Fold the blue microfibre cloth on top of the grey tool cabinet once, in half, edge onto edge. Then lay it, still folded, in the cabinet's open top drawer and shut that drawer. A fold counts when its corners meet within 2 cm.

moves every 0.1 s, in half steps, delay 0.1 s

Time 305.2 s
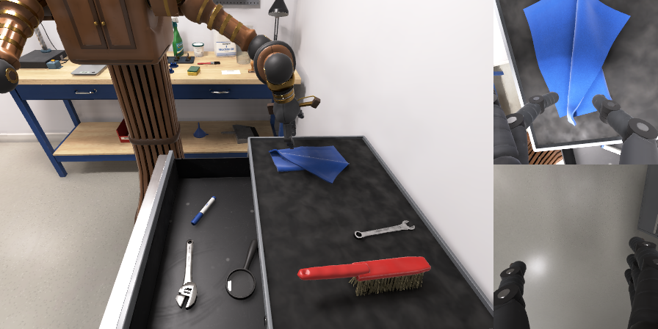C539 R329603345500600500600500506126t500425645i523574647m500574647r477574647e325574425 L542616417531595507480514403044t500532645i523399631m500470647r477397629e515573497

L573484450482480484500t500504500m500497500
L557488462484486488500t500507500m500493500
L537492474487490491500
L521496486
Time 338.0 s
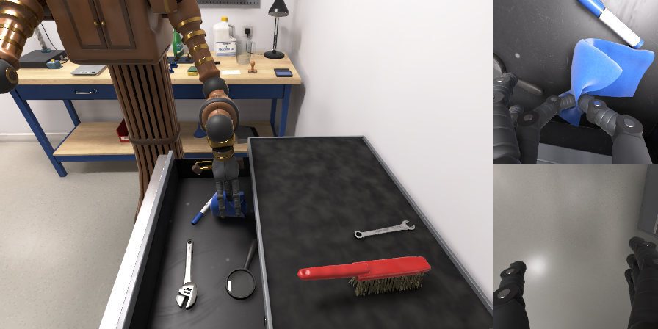C539 R329603345500600500600500506126t500425645i523574647m500574647r477574647e325574425 L491654386511599488494513599001t500512643i523422645m500493643r477422645e473604479

L501552460491500498500
L501552463490500499500
L501548463492500500500
L500542467493500499500
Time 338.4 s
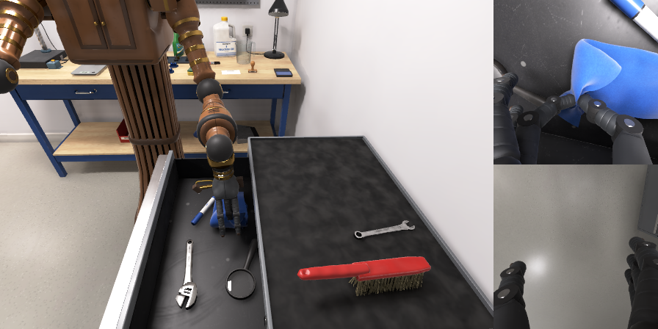C539 R329603345500600500600500506126t500425645i523574647m500574647r477574647e325574425 L491665378511598483494518598001t500512643i523422645m500493643r477422645e468604473

L502534474
L501518487496500499500
L500504497
hold
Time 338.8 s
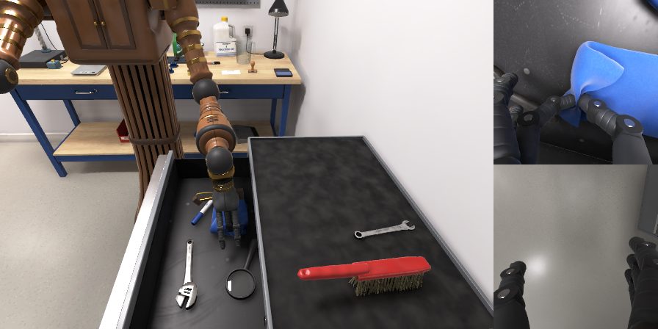C539 R329603345500600500600500506126t500425645i523574647m500574647r477574647e325574425 L491672373512597480494521598001t500512643i523422645m500493643r477422645e466602467

hold
hold
hold
L500500494t500482491i500498499m500524486r500498499
L501502490t500492497i500490495m500511495r500488494
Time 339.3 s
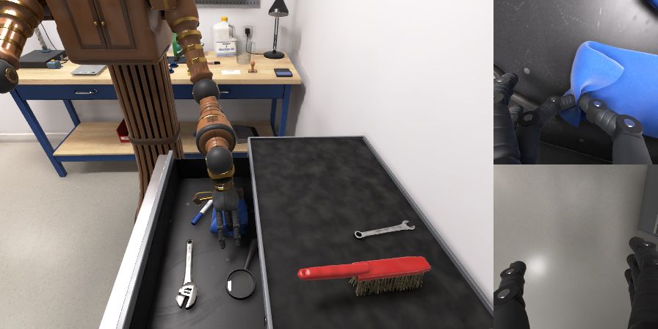C539 R329603345500600500600500506126t500425645i523574647m500574647r477574647e325574425 L491671373512597480494521598001t500512643i523422645m500493643r477422645e466602468

L501500487t500504501i500481489m500495502r500481489
L499500486t500507502i500482489m500489503r500482488
L499502486499498501500t500514501i500487491m500483502r500487491
L499502483t500514501i500491493m500484502r500491493
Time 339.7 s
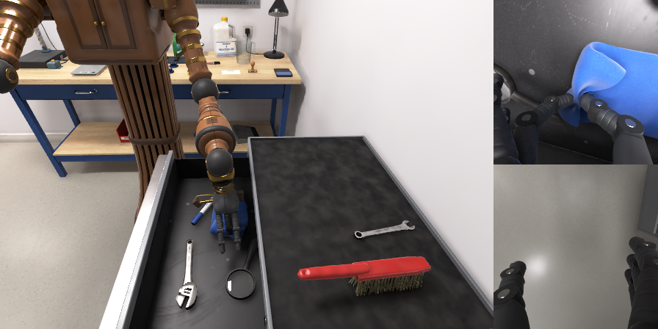C539 R329603345500600500600500506126t500425645i523574647m500574647r477574647e325574425 L491672370512597480494521598009t500515644i523406636m500488645r477406636e465600465

L498502476494500500500t500508500m500492500r500495496
L497504470490500499500t500502500m500499500
L496502466489500500500
L496500466489500500500
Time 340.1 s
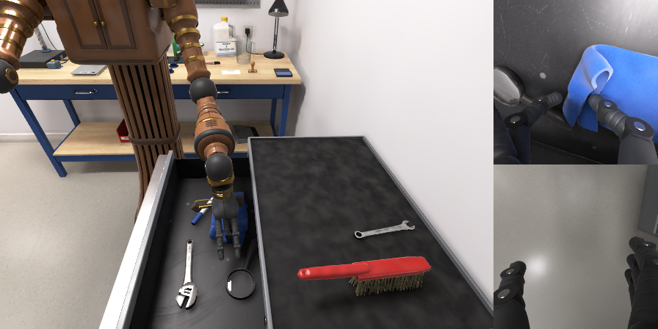C539 R329603345500600500600500506126t500425645i523574647m500574647r477574647e325574425 L491673365512596476493525597033t500526645i523398629m500475647r477397629e464598461

L494498465487500499500
L493498466487500499500m500499500
L492484468489500498500
L492468473490500499500t500503500m500497500
